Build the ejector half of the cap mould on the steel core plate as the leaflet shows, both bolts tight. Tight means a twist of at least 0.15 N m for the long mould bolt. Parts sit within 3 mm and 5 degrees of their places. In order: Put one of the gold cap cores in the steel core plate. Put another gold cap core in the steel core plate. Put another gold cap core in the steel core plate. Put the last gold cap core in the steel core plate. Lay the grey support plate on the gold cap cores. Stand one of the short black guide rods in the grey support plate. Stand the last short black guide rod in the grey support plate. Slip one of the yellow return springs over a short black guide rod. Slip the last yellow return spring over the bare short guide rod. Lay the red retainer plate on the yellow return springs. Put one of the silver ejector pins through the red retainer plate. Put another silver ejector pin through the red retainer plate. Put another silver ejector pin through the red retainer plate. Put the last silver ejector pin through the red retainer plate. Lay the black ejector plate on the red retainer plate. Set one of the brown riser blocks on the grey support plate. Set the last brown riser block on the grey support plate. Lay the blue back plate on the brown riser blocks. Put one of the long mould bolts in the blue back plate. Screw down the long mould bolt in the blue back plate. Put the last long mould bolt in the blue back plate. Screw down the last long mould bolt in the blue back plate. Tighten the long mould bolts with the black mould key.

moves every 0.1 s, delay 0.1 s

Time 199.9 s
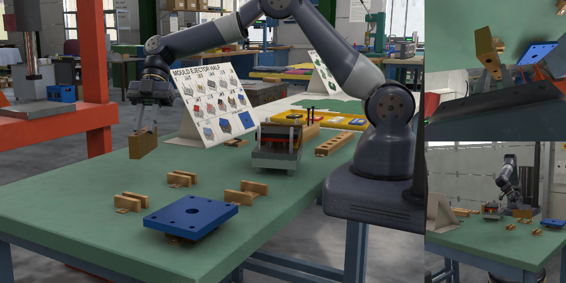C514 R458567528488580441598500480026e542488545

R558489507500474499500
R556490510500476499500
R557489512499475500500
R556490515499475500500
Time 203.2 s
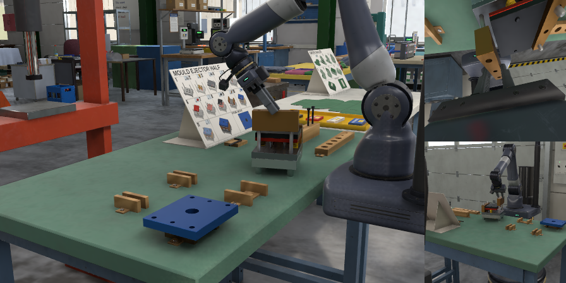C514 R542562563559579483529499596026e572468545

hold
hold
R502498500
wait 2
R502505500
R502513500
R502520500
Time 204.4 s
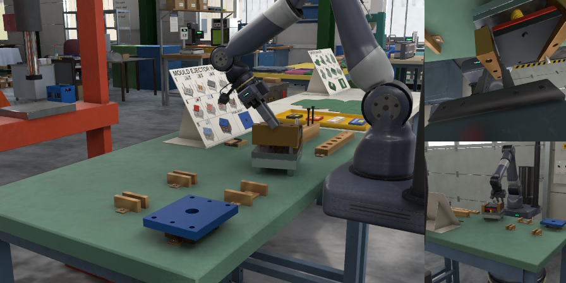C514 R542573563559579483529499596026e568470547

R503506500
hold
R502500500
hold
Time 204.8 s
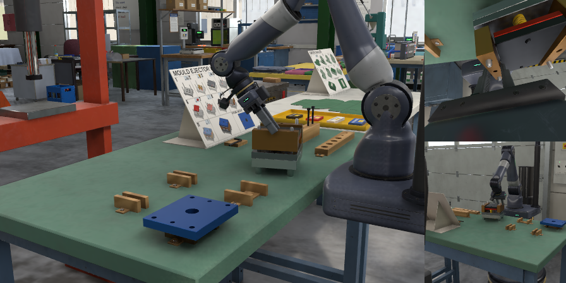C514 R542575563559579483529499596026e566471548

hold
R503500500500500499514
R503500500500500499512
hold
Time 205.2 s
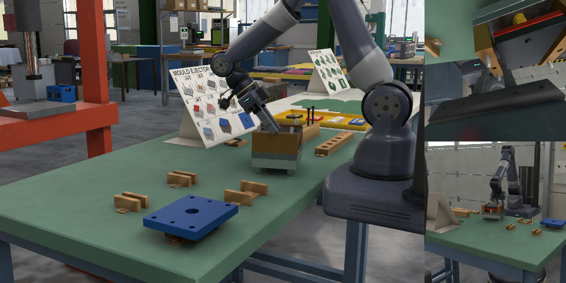C514 R542575563559579483529499596035e565472548

hold
R500496500
R501487500
R501478500
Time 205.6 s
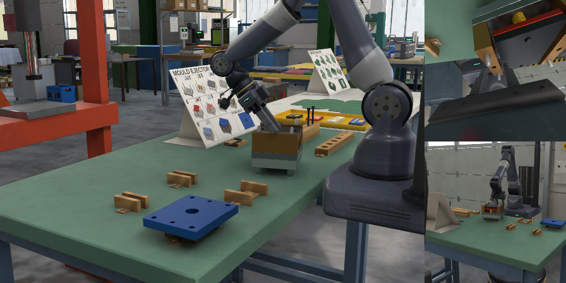C514 R542574563560578483529499596038e565472548

R501471500
R497475492500501502500
R490488478501502504500
R484499466502503506540
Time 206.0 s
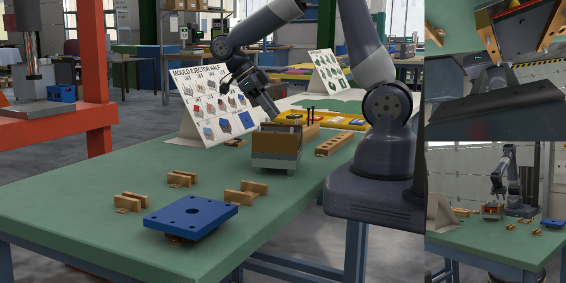C514 R541564560558580482530499595038e571468545

R480505458503503508500
R478508454503504509500
R477509454502504509500
R476510454502504510500
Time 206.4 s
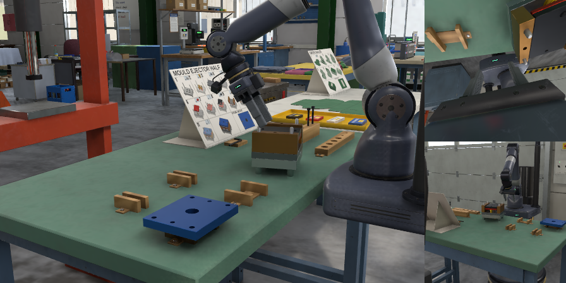C514 R531566542547587484535498594062e572467538

R476510455503505510500
R476510455503505510500
R475511455503505510500
R474511455503504510500
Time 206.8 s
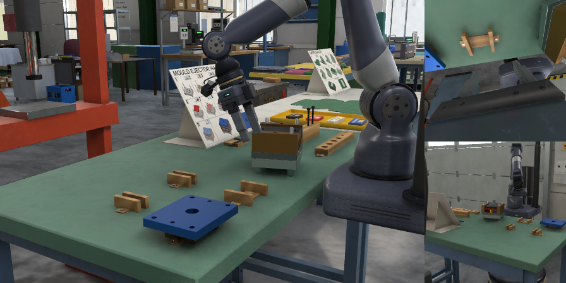C514 R520571522534593486540499591078e571467531

R474512456504504510500
R474513456504505510500
R474512457504505510500
R475513458504504509500
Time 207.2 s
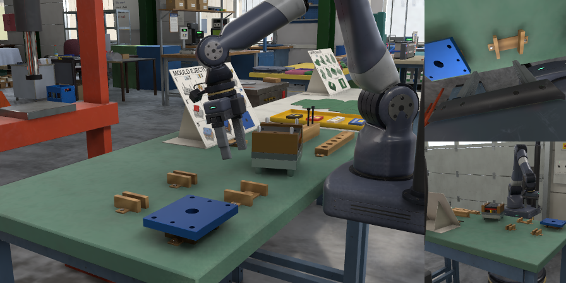C514 R509576503520598491546498589078e566469523

R475515457504504509500
R475516459504505510500
R476518461504505510500
R480518468504503508500
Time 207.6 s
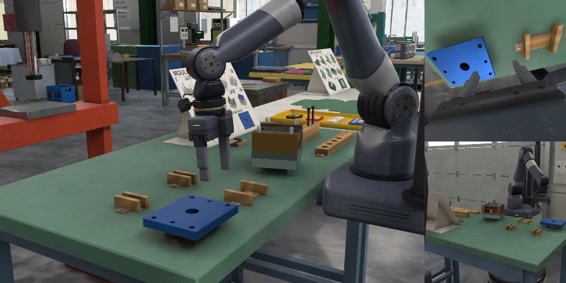C514 R497583485506600497552499585078e560474513

R487517479502502505500
R494512491501501503500
hold
hold
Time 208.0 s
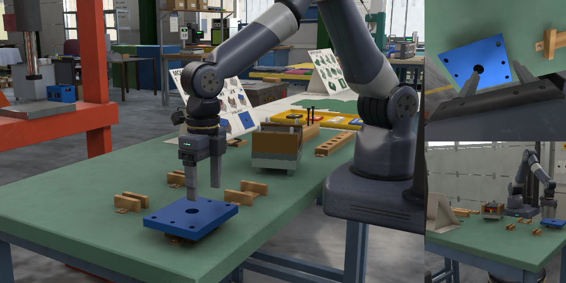C514 R492590477500600501555499584078e555480506

hold
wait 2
R500500501
hold
hold
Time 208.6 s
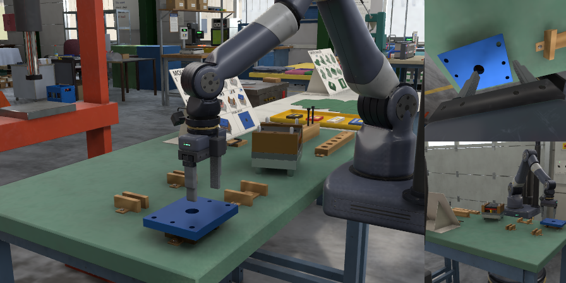C514 R492590477500600501554499584078e554480506

R500499501
hold
R501500501
R501505501
R501511501500501500500
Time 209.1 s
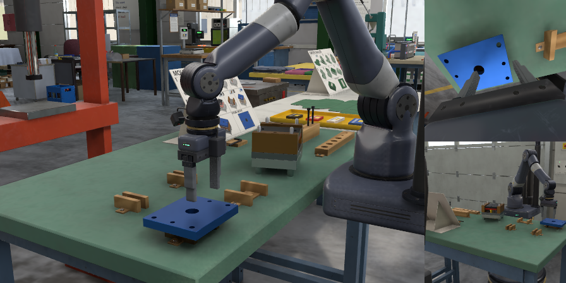C514 R492590477500600501554499584078e554480506

R501515501
R501515501
R501511501
R501507501
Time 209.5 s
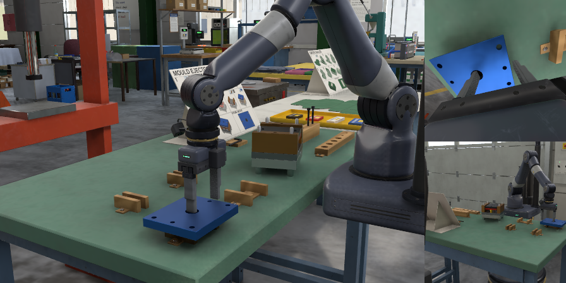C514 R492596477500600501555499583078e552482505

R501505500
R501503500
R501501500
R501501501
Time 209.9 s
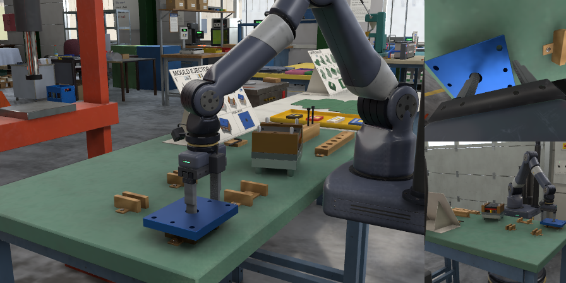C514 R492598477500600501555499583078e551483504

R501500501500500500472
hold
hold
hold
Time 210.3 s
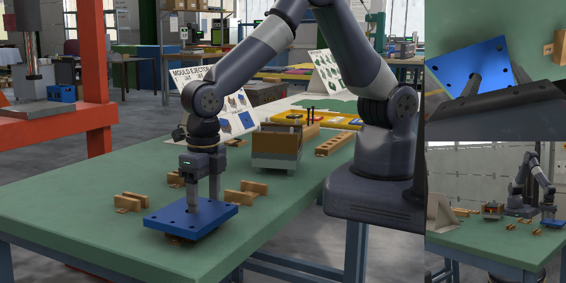C514 R492599477500600501555499583068e550483504

hold
R501496501
R501492501
R500484500
R499478499
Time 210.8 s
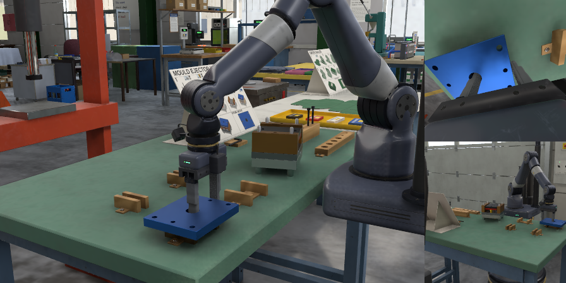C514 R493598478501600502555498583068e551483504

R500476500498500501500
R500481500
R500488500
hold
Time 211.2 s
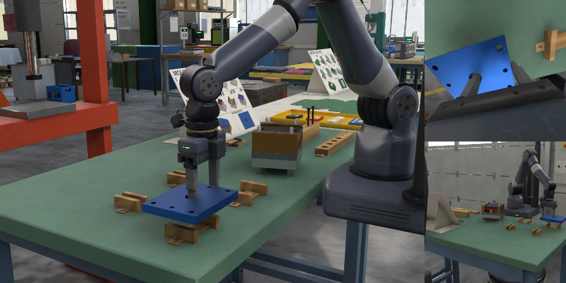C514 R492590478501600502555498583068e554480506

hold
R501497500
hold
R501497500498500501500
hold
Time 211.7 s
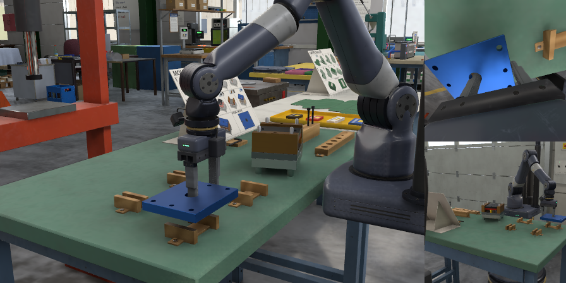C514 R492590478501600501555498583068e554480506

R501496500
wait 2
R501497500
R502494503
R505487509499499502500
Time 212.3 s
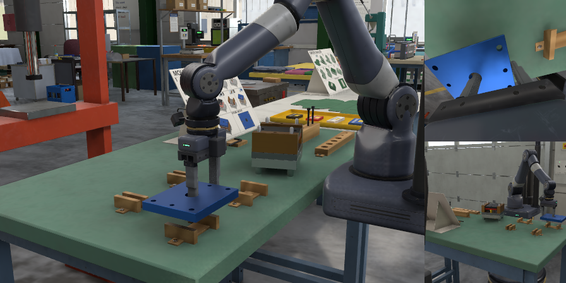C514 R492590478501600501555499583068e554480506

R510481521
R516479536499498501500
R519479546499497500500
R521480549499496500500
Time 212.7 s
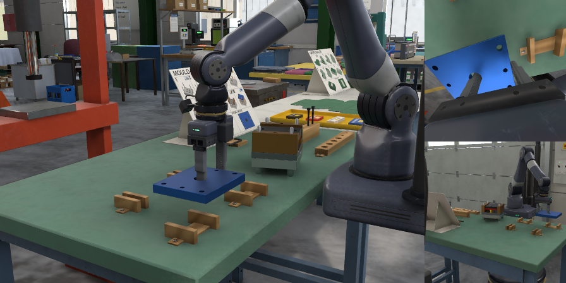C514 R497583489500600501553499585068e560474512

R521482548499497501500
R521483550499497501500
R521484550499496500500
R522485551500496500500
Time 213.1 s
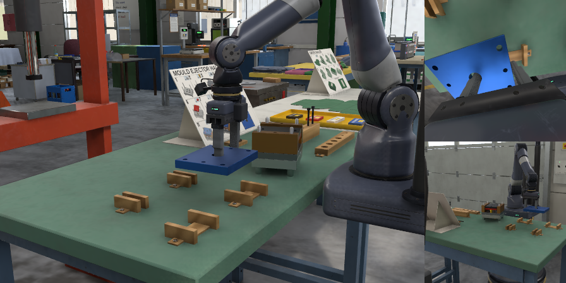C514 R506577510500600500548500588068e572467522

R522485550500497501500
R522486549499497501500
R522486549499497500500
R521487550500497500500
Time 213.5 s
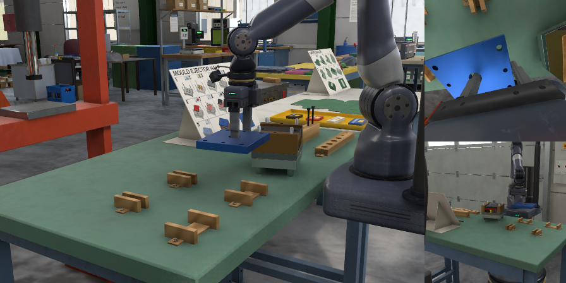C514 R516571532500600500543500590068e584463530

R521487550500496500500
R522488550499496500500
R522488551499497501500
R522489550500497500500
